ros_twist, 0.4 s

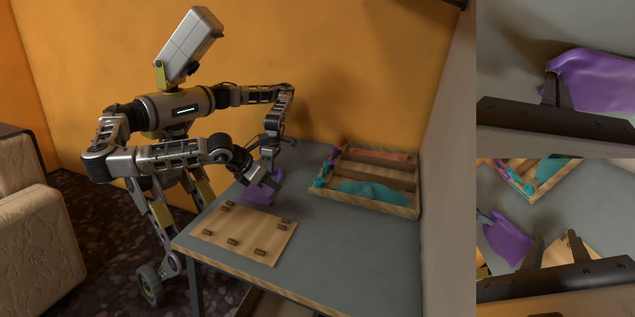R 547 -24 899, 21 71 -67, 96 -28 0, 42. L 337 228 754, 2 -4 -100, 37 -93 4, 3. Base. Camera 992 -586 1321, -65 63 -44, 70 72 -1

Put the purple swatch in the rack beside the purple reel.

right_twist: {linear: {x: 0.000, y: 0.000, z: 0.000}, angular: {x: 0.00, y: 0.00, z: 0.00}}
right_gripper: {position: 0.042}
left_twist: {linear: {x: -0.001, y: -0.001, z: 0.036}, angular: {x: 0.02, y: 0.02, z: 0.02}}
left_gripper: {position: 0.006}
cmd_vel: {linear: {x: 0.000, y: 0.000}, angular: {z: 0.000}}
